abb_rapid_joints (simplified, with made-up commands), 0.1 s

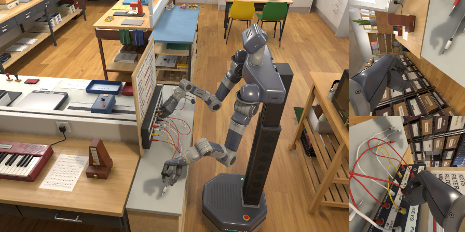R joints -14 34 -14 96 19 -78 -63, 547 42 176, 63 -8 -77, 12 99 0, 1, tips 13 36 124, 16 59 125, 6 45 63, -10 43 56, -22 42 51. L joints 53 29 -1 103 25 -81 -80, 446 563 189, 26 66 -71, -93 36 0, 13, tips 15 -27 125, 16 -67 125, 6 -44 74, -10 -40 66, -21 -39 60. Torso joints 664. Base. Camera 316 1390 1222, 9 -79 -61, -99 -11 -1
T_ROB_R: MoveAbsJ [-13.9,33.8,-14.3,96.3,18.8,-77.7,-62.5], v10, fine, tool0;
T_ROB_R: g_MoveTo 0.6;
T_ROB_R: Set_thumb [12.8,36.4,123.6];
T_ROB_R: Set_index [15.8,59.0,125.0];
T_ROB_R: Set_middle [6.4,44.9,62.9];
T_ROB_R: Set_ring [-10.0,43.3,55.7];
T_ROB_R: Set_little [-22.4,42.3,51.2];
T_ROB_L: MoveAbsJ [53.2,29.1,-1.4,102.8,25.2,-80.8,-80.2], v10, fine, tool0;
T_ROB_L: g_MoveTo 12.9;
T_ROB_L: Set_thumb [15.3,-27.3,124.6];
T_ROB_L: Set_index [15.5,-66.5,125.2];
T_ROB_L: Set_middle [6.5,-43.8,74.4];
T_ROB_L: Set_ring [-9.6,-40.1,66.0];
T_ROB_L: Set_little [-21.1,-39.0,59.7];
Set_torso [663.7];
Set_base [0.0,0.0,0.0];

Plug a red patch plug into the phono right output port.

T_ROB_R: MoveAbsJ [-13.6,34.3,-14.2,95.3,19.2,-77.2,-63.0], v40, fine, tool0;
T_ROB_R: g_MoveTo 0.0;
T_ROB_R: Set_thumb [13.8,43.4,121.6];
T_ROB_R: Set_index [16.9,52.5,122.8];
T_ROB_R: Set_middle [6.3,44.5,62.6];
T_ROB_R: Set_ring [-10.1,43.4,55.3];
T_ROB_R: Set_little [-22.1,42.3,51.4];
T_ROB_L: g_MoveTo 13.0;
T_ROB_L: Set_index [15.2,-67.0,125.2];
T_ROB_L: Set_middle [6.1,-43.9,74.1];
T_ROB_L: Set_ring [-9.6,-40.2,66.1];
T_ROB_L: Set_little [-20.9,-38.9,59.7];
